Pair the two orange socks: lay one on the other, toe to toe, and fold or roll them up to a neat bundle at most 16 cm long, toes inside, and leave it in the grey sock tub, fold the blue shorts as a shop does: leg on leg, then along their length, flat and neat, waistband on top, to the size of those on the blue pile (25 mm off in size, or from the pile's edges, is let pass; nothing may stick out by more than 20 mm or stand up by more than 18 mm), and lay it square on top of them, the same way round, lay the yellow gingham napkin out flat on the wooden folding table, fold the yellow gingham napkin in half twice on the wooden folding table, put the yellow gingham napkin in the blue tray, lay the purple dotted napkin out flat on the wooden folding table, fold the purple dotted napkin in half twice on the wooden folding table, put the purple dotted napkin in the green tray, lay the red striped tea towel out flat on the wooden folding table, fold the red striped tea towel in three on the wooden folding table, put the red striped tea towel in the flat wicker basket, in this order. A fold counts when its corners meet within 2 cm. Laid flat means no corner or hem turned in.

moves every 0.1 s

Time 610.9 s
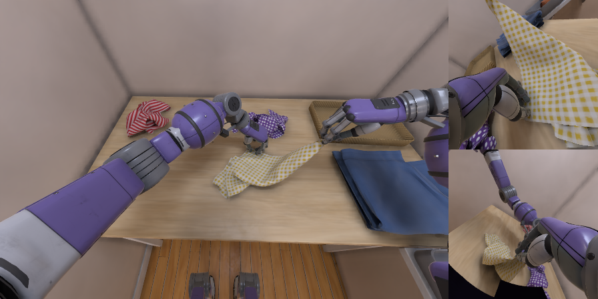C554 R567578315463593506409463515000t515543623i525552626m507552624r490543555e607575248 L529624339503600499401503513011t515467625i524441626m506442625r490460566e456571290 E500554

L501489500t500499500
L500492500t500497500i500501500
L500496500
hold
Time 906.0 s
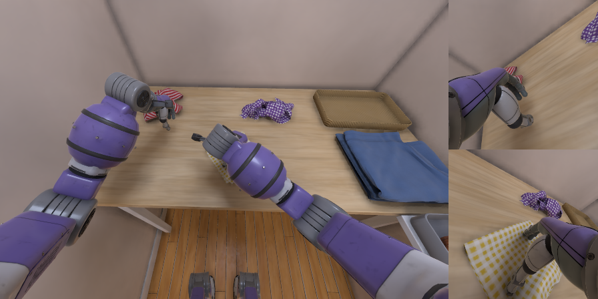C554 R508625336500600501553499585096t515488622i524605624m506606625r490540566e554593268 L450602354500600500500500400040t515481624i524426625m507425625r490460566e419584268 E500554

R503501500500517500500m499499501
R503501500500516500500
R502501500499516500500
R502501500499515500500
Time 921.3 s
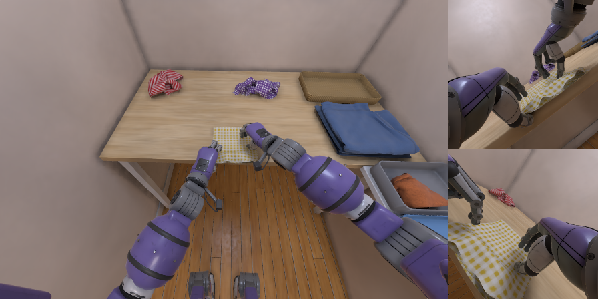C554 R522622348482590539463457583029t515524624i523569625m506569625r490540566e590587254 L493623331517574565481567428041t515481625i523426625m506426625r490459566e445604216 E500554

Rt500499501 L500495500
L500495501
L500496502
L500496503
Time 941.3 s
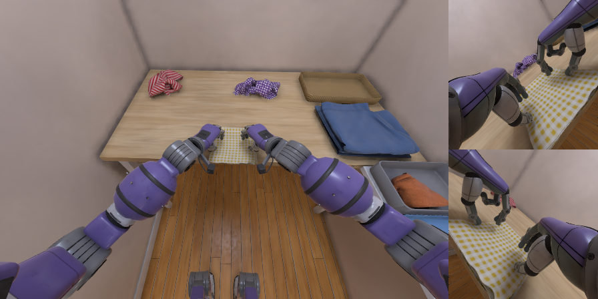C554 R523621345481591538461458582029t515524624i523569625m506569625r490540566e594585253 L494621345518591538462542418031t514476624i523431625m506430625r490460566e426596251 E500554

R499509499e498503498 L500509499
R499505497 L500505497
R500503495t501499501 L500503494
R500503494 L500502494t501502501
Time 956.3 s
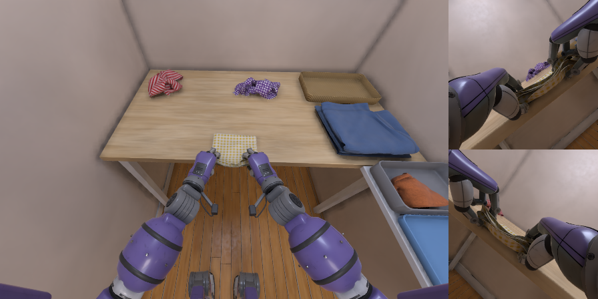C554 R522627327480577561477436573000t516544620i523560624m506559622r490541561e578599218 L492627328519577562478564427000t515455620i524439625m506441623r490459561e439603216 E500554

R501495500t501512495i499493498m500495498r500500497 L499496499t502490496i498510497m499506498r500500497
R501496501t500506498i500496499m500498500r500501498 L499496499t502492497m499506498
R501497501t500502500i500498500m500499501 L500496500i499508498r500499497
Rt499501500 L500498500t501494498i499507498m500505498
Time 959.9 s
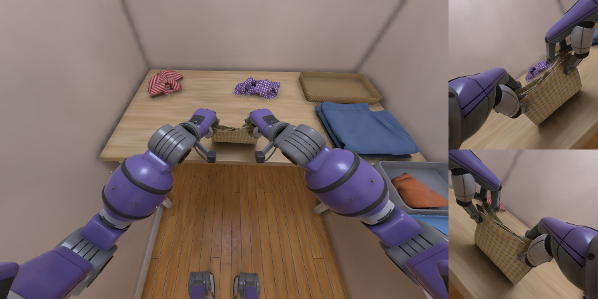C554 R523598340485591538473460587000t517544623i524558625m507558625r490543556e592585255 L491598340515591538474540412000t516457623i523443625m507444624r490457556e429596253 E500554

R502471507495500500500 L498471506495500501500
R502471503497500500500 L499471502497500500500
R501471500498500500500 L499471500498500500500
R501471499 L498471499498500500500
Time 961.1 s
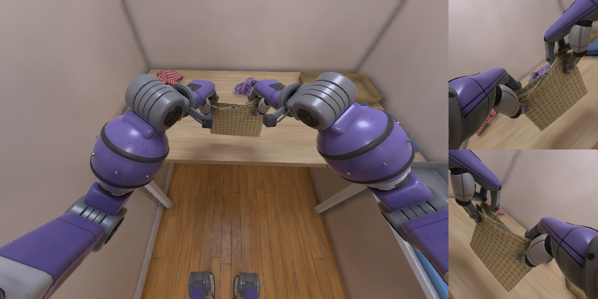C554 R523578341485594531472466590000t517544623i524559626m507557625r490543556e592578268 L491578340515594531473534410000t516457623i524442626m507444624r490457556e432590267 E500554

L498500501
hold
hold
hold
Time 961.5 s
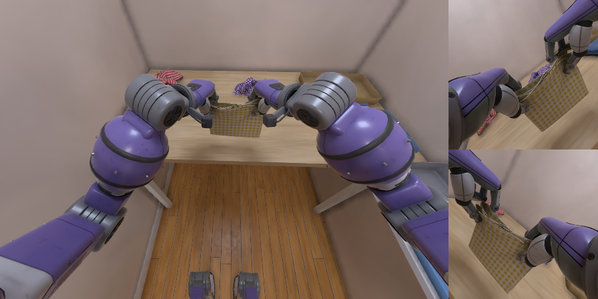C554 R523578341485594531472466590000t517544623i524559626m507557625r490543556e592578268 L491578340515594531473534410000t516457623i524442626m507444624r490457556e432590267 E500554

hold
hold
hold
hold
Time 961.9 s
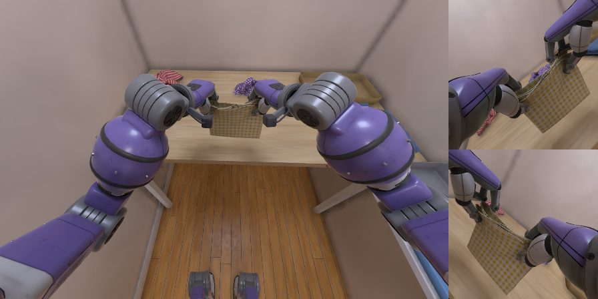C554 R523578341485594531472466590000t517544623i524559626m507557625r490543556e592578268 L491578340515594531473534410000t516457623i524442626m507444624r490457556e432590267 E500554

E498500
E485499
E459497
E426494
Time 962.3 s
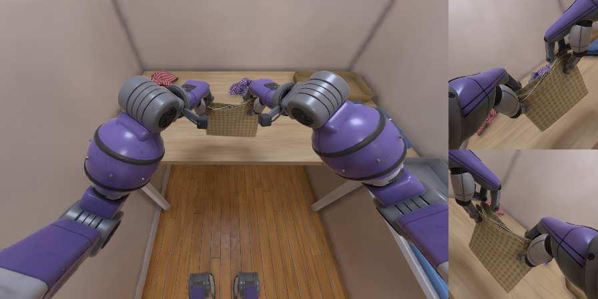C554 R517578342483594530467466588000t517544623i524559626m507557625r490543556e590578273 L485578340513594532478534409000t516457623i524442626m507444624r490457556e430590263 E497554

E393491
E368489
R501500502 E353488
E349488
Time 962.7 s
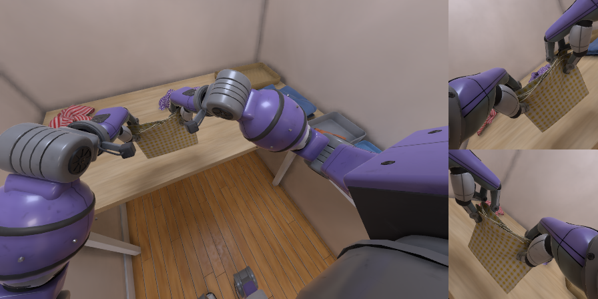C551 R460579335471594518428466560000t517544623i524559626m507557625r490543556e558578310 L434579317495594534525534410000t516457623i524442626m507444624r490457556e423591224 E467552

L498500500500500499500 E356489
E375490
L498500500500499500500 E402492
E437495
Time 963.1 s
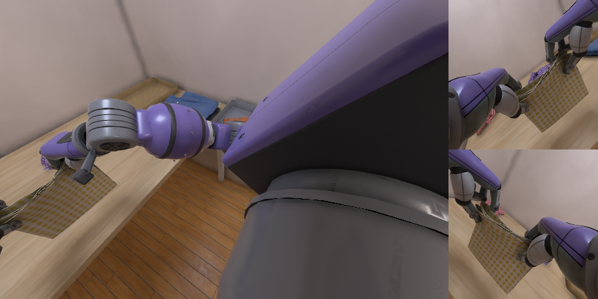C549 R410580296466594499407466512000t517544623i524559626m507557625r490543556e506579328 L398580267478594527570534437000t516457623i524442626m507444624r490457556e439591183 E435549

hold
hold
hold
hold
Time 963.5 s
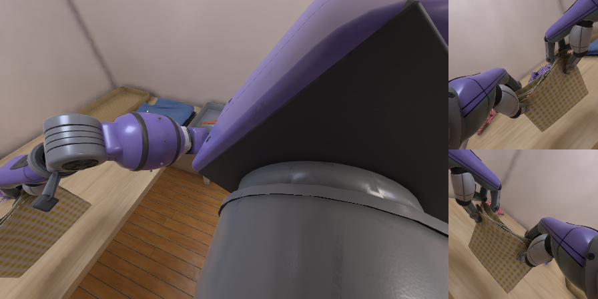C548 R404580285466594495406466502000t517544623i524559626m507557625r490543556e495579328 L394580255475594524577534446000t516457623i524442626m507444624r490457556e445592176 E428549

hold
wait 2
E510501
E532502
E564505
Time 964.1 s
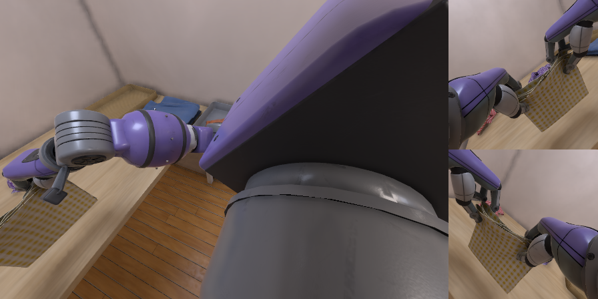C549 R408580292466594498406466508000t517544623i524559626m507557625r490543556e502579328 L396580262477594525573534441000t516457623i524442626m507444624r490457556e441591180 E432549

E597508
E626510
E644511
E651512
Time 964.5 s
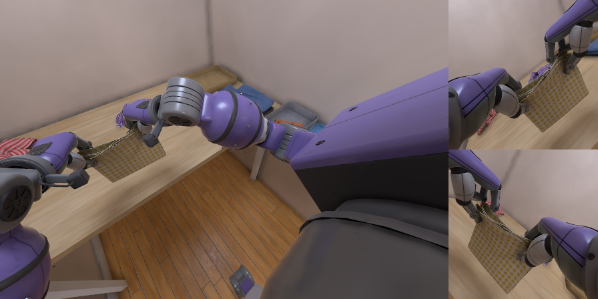C551 R452579331469594515423466554000t517544623i524559626m507557625r490543556e551579315 L427579311493594534533534412000t516457623i524442626m507444624r490457556e424591218 E463551

E648512
E634511
E609508
E575506
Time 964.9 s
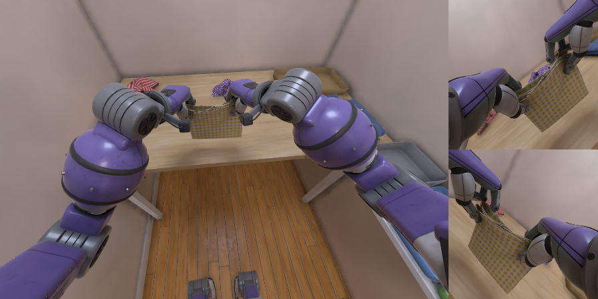C554 R512578343482594529463466587000t517544623i524559626m507557625r490543556e588578276 L480578339512594532482534408000t516457623i524442626m507444624r490457556e429590261 E495554

hold
hold
hold
hold
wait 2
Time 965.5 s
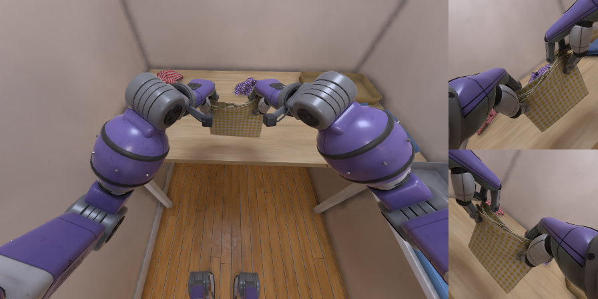C554 R523578341485594531472466590000t517544623i524559626m507557625r490543556e592578268 L491578341515594531473534410000t516457623i524442626m507444624r490457556e432590268 E500554

hold
B501500499
B501501494
B502501488
B502501481
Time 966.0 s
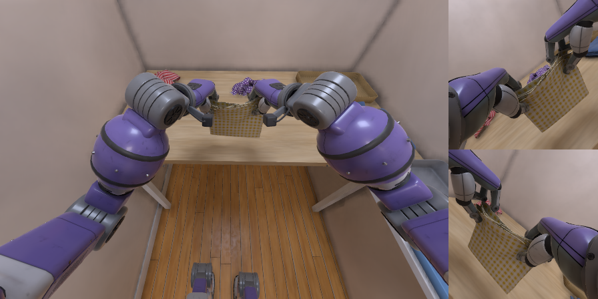C554 R523578341485594531472466590000t517544623i524559626m507557625r490543556e592578268 L491578341515594531473534410000t516457623i524442626m507444624r490457556e432590267 E500554

B503502474
B504503467
B505503460
B506503455
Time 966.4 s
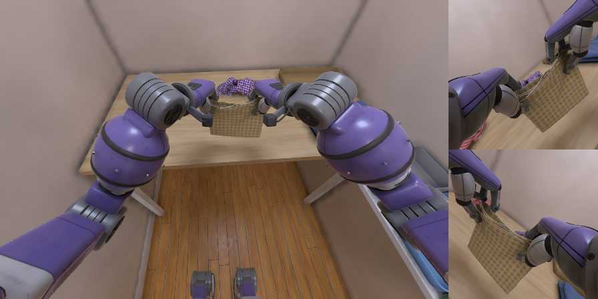C554 R523578341485594531472466590000t517544623i524559626m507557625r490543556e592578269 L491578341515594531473534410000t516457623i524442626m507444624r490457556e432590266 E500554

B507504449
B508504443
B508504438
Lm499507497 B508505434
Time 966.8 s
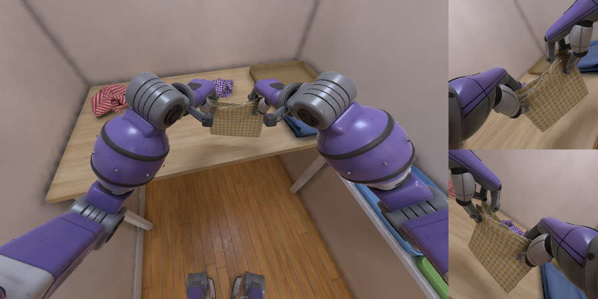C554 R523578341485594531472466590000t517544623i524559626m507557625r490543556e591578269 L491578341515594531473534410000t516457623i524442626m507444624r490457556e431590266 E500554

B509505428
B510505425
B511505422
B511506419
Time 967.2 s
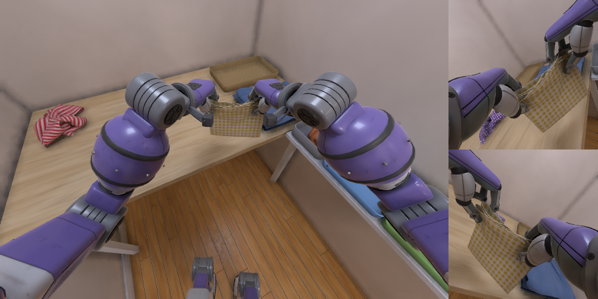C554 R523578341485594531472466590000t517544623i524559626m507557625r490543556e591578270 L491578341515594531473534410000t516457623i524442626m506444625r490457556e431590265 E500554

B511506419
L498500500 B511506416
B511506416
B511506414
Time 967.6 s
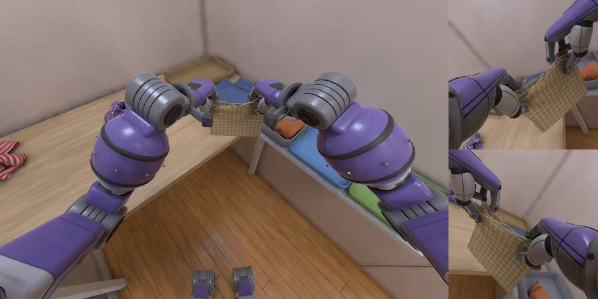C554 R523578341485594531472466590000t517544623i524559626m507557625r490543556e591578270 L491578340515594531473534410000t516457623i524442626m506444625r490457556e431590265 E500554

B511506415
B511506413
B511505418
B511505418
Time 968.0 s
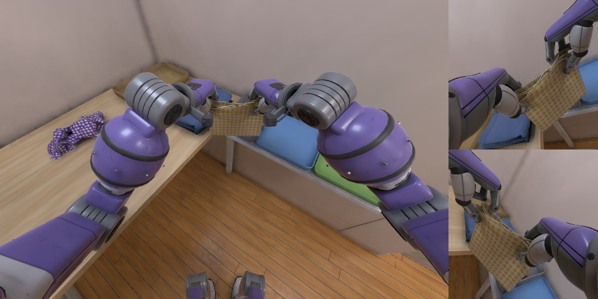C554 R523578341485594531472466590000t517544623i524559626m507557625r490543556e591578270 L491578341515594531473534410000t516457623i524442626m506444625r490457556e431590265 E500554

B510505422
B510506424
B510506427
B509505431
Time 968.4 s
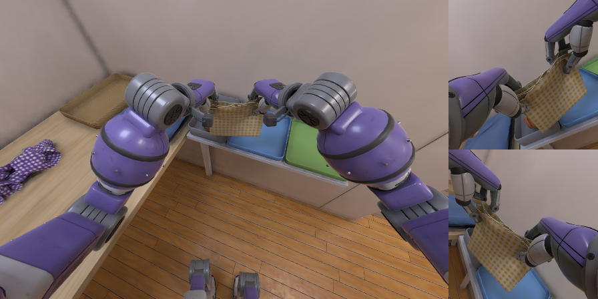C554 R523578341485594531472466590000t517544623i524559626m507557625r490543556e591578270 L491578341515594531473534410000t516457623i524442626m507444625r490457556e431590266 E500554

B508504435
B508504441
B507504446
B506504452
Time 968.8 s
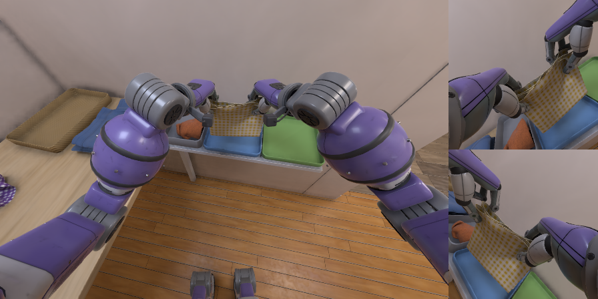C554 R523578341485594531472466590000t517544623i524559626m507557625r490543556e591578269 L491578340515594531473534410000t516457623i524442626m507444625r490457556e432590266 E500554

B505503458
B505502464
B504502470
B503502476
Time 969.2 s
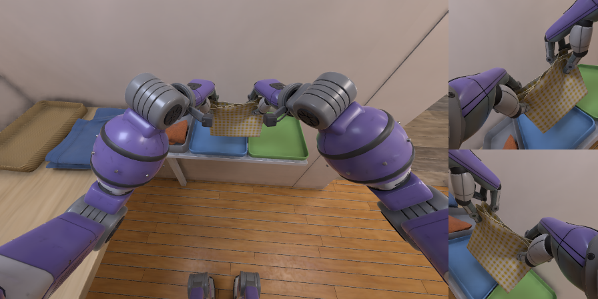C554 R523578341485594531472466590000t517544623i524559626m507557625r490543556e592577268 L491578340515594531473534410000t516457623i524442626m507444625r490457556e432590267 E500554

B502502484
B501501491
hold
hold
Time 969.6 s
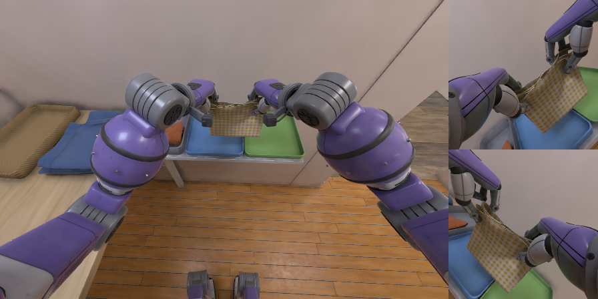C554 R523578341485594531472466590000t517544623i524559626m507557625r490543556e592578268 L491578340515594531473534410000t516457623i524442626m507444625r490457556e432590268 E500554

hold
R500500500500500500500 L500500500500500500500
R499500501 L499500502
R497500505 L496501506
R495500511 L493502511
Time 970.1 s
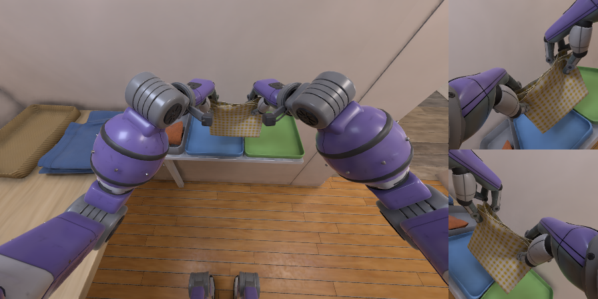C554 R522578342485594530472466590000t517544623i524559626m507557625r490543556e591578268 L490578341515594531472534410000t516457623i524443626m506444625r490457556e432589268 E500554

R492501515 L490503516
R490501518 L488504519
R489501519 L488505520
R489500519 L487505521
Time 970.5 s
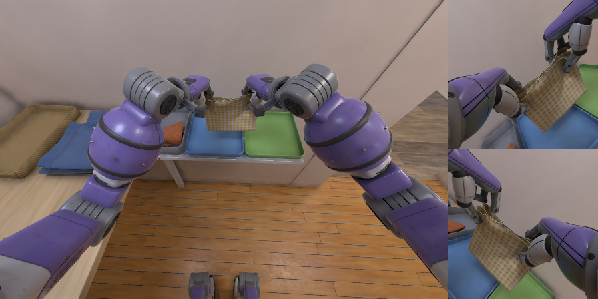C554 R518579349485594530471467590000t517544623i524559626m507557625r490543556e586577273 L486579348515594530472533410000t516457623i524443626m506444625r490457556e430588269 E500554

R489500519501501501500 L487505521
R489501519 L487504520501500499500
R489502520501501500500m499493497 L487505520
R490503520 L488506520501500500500
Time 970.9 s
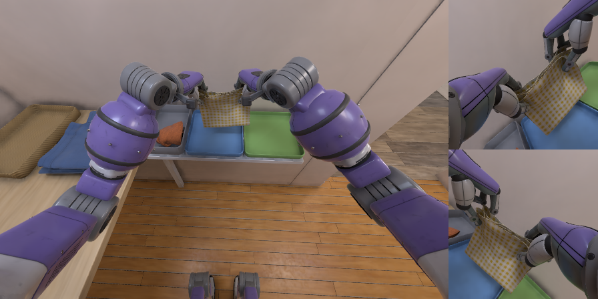C554 R513579356485594531472466590000t517544623i524559626m507557625r490543556e580577278 L481581356516594531472534410000t516457623i524443626m506444625r490457556e428586271 E500554

R491504520 L489508521501500500500
R493506519502500501500 L490509521502500499500
R493507519503500501500 L490511520
R493508519503501501500 L491511520503499500500
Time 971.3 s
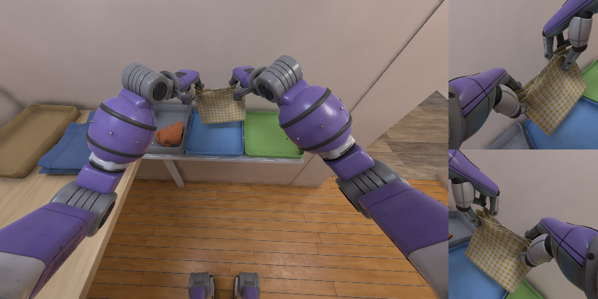C554 R509582365485593532472465589000t517544623i524559626m506557625r490543556e575577281 L478585365516593532472535411000t516457623i524443626m506444625r490457556e428584273 E500554

R493508520503501501500 L491511520503499500500
R494508520503500501500 L491511519503500499500
R494508519503500501500 L491511519503500499500
R495508517503500501500 L492512518503499499500
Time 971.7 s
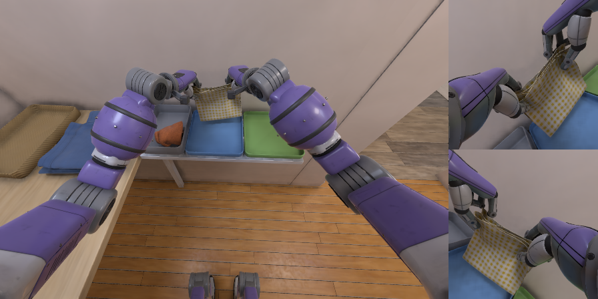C554 R506585373484592535473461588000t517544623i524559626m506557625r490543556e570576283 L475589373517592535472539412000t516457623i524443626m506444625r490457556e428583274 E500554

R496509513503500501500 L494512514
R498510510503500501500 L495512509502499499500
R499511505503501501500 L497512505503500499500
R500511502 L498513502503500500500
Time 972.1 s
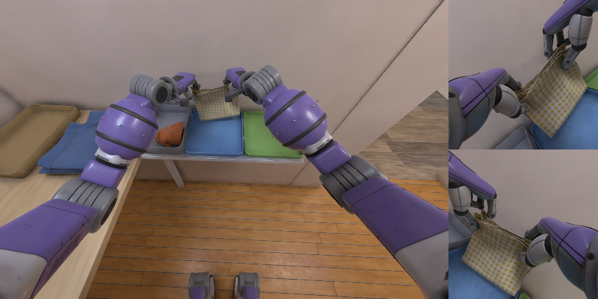C554 R505589377483591539474458587000t517544623i524559626m506557625r490543556e567578283 L473593377518591538473542413000t516457623i524443626m506444625r490457556e429584274 E500554

R501512501502500501500 L499513501503500500500
R502511501503500501500 L499512501
R502509500 L499511500502499499500
R501507500 L498508500
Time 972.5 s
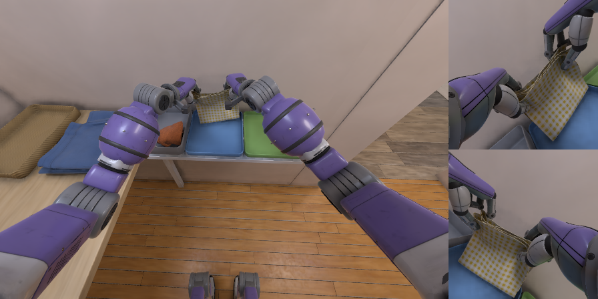C554 R505593377482590541474456586000t517544623i524559626m506557625r490543556e567580281 L473597378519589541473545415000t516457623i524443626m506444625r490457556e429586272 E500554

R501503501501500500500
hold
L499502500
hold
hold
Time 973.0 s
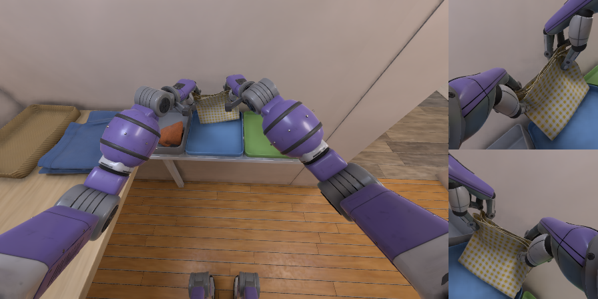C554 R505594377482589541474455585000t517544623i524559626m506557625r490543556e567580281 L473598378519589541473545415000t516457623i524443626m506444625r490457556e429586271 E500554

hold
R501500500
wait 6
R500499500501500501500 L497500501502500500500
R499497500e502499500 L496498502503500499500
R497495500502500501500e501499501 L494496503505500499500
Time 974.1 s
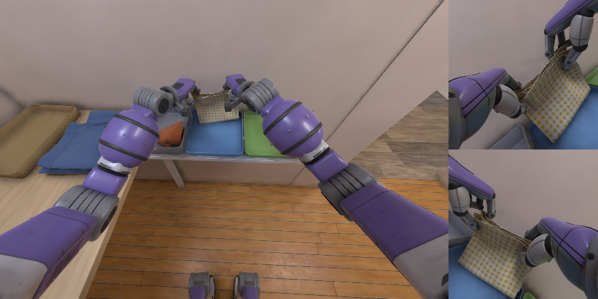C554 R504593377481589542474454585000t517544623i524559626m506557625r490543556e567580281 L473597378520588544474548416000t516457623i524443626m506444625r490457556e429586271 E500554

R497494500503500501500 L493496504506500498500
R496495501503500501500 L493498504507499498500
R496497501 L493500505507499498500
R496499502502501500500 L494501506508500498500
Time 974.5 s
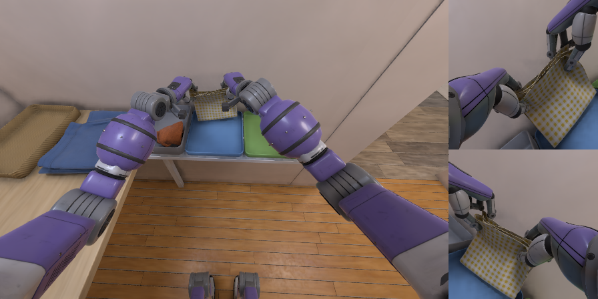C554 R502591378481587545475451584000t517544623i524559626m506557625r490543556e566580281 L471595380522582552475557421000t516457623i524443626m506444625r490457556e428587269 E500554

R496500502503500501500 L494502506508500498500
R497502501 L494505504506499498500
R499504501 L495507503505499498500
R500506500501501500500 L496508502
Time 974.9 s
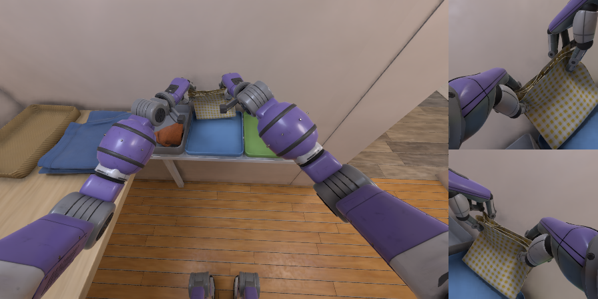C554 R501592378480586547475449582000t517544623i524559626m506557625r490543556e565581280 L469597382524577559477564426000t516457623i524443626m506444625r490457556e427588267 E500554

R500508500 L497509500
R501507500 L498508499
R501505499 L498507499
hold
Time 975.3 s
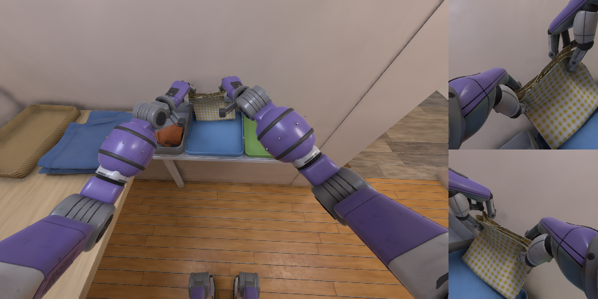C554 R501595378481586547475449582000t517544623i524559626m506557625r490543556e564582279 L469599382524577559477564427000t516457623i524443626m506444625r490457556e427588267 E500554

L498503500
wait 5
R502502498501500501500 L499503498
R502504496502500501500 L499505495
R502507493503500501500 L500507492
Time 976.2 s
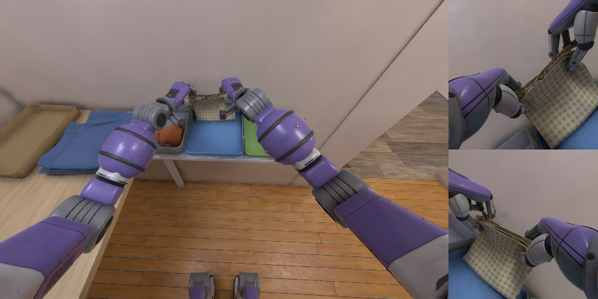C554 R501596377480585549476448582000t517544623i524559626m506557625r490543556e564584278 L469600381524577559477564426000t516457623i524443626m506444625r490457556e427589266 E500554

R503508490504500501500 L500507491
R503509489504500501500 L500508489
R503509489504500501500 L499508488
R502508489503500501500 L499508488
